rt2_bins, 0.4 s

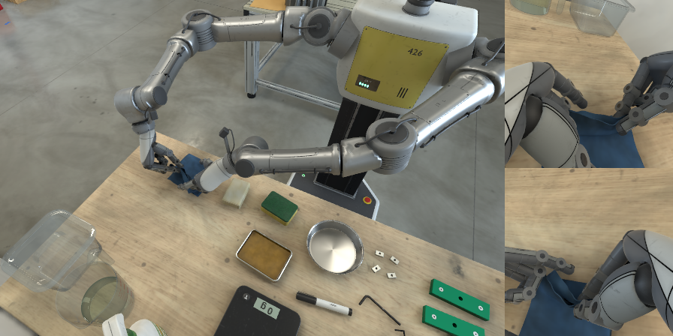R 581 -487 51, -31 63 -72, 87 -11 -47, 0, tips 17 40 135, 18 54 135, 7 49 67, -11 47 60. L 573 -440 42, -19 -78 -60, -98 10 17, 61, tips 10 2 134, 16 -103 136, 7 -47 80, -11 -44 71. Camera 948 -49 759, -54 -26 -80, -44 90 1

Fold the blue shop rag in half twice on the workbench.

0 131 128 127 128 131 128 255 128 128 128 128 128 128 128 128 128 128 128 128 131 158 146 127 127 128 145 130 119 128 128 138 128 128 128 128 128 128 128
